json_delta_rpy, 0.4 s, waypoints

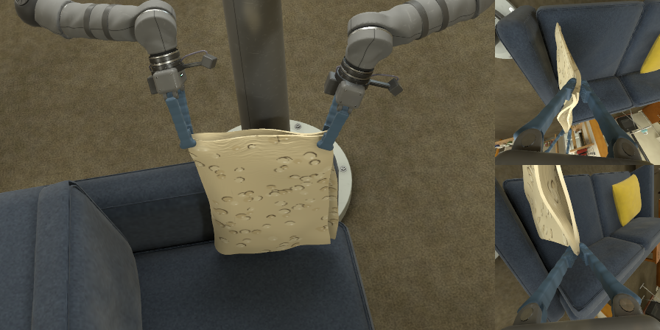R 513 6 880, 50 31 -81, 80 19 57, 3. L 450 288 872, 35 -27 -90, 93 21 30, 4. Camera 1407 499 2091, -56 -23 -79, -27 96 -9

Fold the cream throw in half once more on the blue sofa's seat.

{"right": {"position": {"x": -0.2, "y": -0.2, "z": 0.2}, "rotation": {"roll": 0.0, "pitch": 0.1, "yaw": 0.0}, "grip": 0.01}, "left": {"position": {"x": -0.3, "y": 0.6, "z": 0.4}, "rotation": {"roll": 0.2, "pitch": 0.1, "yaw": -0.1}, "grip": 0.00}}
